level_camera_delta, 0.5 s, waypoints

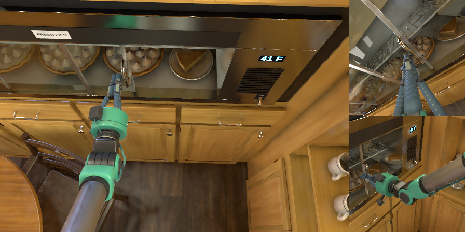R -175 838 443, 3 18 98, 100 0 -3, 2. Camera 1349, 1 94 35, 100 -1 0

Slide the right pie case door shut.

R510500499500500500498
